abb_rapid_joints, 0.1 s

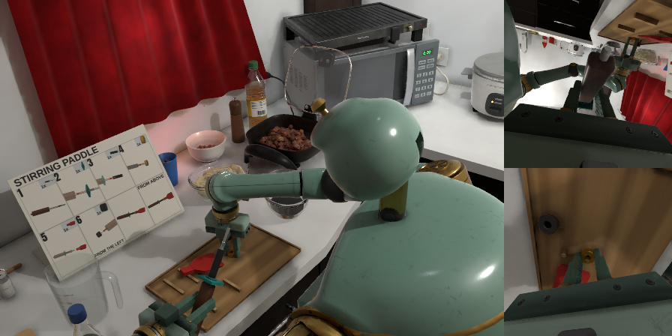R joints 68 23 -65 66 99 -112 -34, 567 -182 921, -1 1 -100, -95 -31 1, 22. L joints 21 42 -23 113 -81 70 -87, 391 94 1071, 1 -99 -12, 100 0 1, 26. Torso joints 380. Base. Camera -174 564 1801, 56 -65 -51, -79 -61 -8
T_ROB_R: MoveAbsJ [68.3,22.7,-65.5,65.7,99.2,-111.7,-34.1], vmax, fine, tool0;
T_ROB_R: g_MoveTo 22.2;
T_ROB_L: MoveAbsJ [20.9,41.6,-23.4,113.2,-81.3,70.4,-86.7], vmax, fine, tool0;
T_ROB_L: g_MoveTo 26.3;
Set_torso [379.8];
Set_base [0.0,0.0,0.0];

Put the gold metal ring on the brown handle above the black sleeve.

T_ROB_R: MoveAbsJ [68.2,23.0,-65.5,66.4,99.2,-111.5,-33.9], vmax, fine, tool0;
T_ROB_R: g_MoveTo 0.0;
T_ROB_L: g_MoveTo 0.2;
Set_base [0.0,0.2,0.0];
